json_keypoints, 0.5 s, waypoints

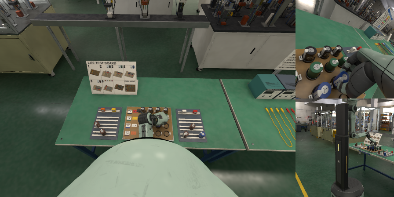R 508 -80 85, 0 0 -100, 54 -84 0, 25, tips 19 33 148, 31 77 150, 8 75 149, -14 52 68. Base. Head 0 55. Camera 102 0 979, 57 0 -82, 0 -100 0
{"arm": {"points": [508.1, -80.4, 204.9, 495.9, -61.2, 85.0, 520.0, -98.8, 84.8], "thumb": [19.2, 32.6, 148.3], "index": [31.2, 77.4, 150.2], "middle": [7.7, 75.1, 149.1], "ring": [-13.7, 51.5, 67.6]}, "base": [0.0, 0.0, 0.000], "head": [0.000, 0.960]}

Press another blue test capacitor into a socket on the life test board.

{"arm": {"points": [507.5, -82.7, 202.1, 499.7, -69.3, 82.1, 515.6, -95.6, 82.0], "thumb": [23.6, 60.7, 139.2], "index": [28.6, 60.3, 145.1], "middle": [7.3, 63.4, 144.2], "ring": [-13.6, 50.9, 67.6]}, "base": [0.0, 0.0, 0.001]}
